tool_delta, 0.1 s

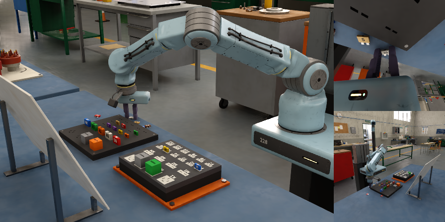R -145 524 1376, 3 100 6, -98 1 20, 18. Base. Camera 537, -1 35 94, 100 2 0

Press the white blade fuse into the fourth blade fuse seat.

R500500500500500500482 B500500500
